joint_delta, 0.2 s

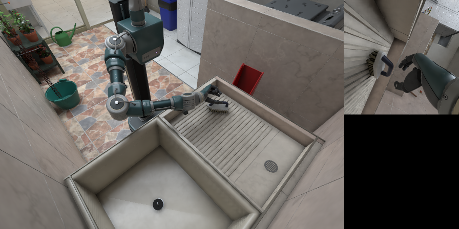R joints 70 34 -84 97 132 -25 -142, 555 130 285, 66 67 -33, -72 70 -2, 44, tips 15 17 124, 24 76 125, 6 76 125, -10 40 66, -21 39 59. Torso joints 595. Camera 876 -489 984, -46 40 -79, 66 75 -2

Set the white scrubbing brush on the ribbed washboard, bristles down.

R564516489526508496554501t500500500i500500500m500499500r500500500l500500500
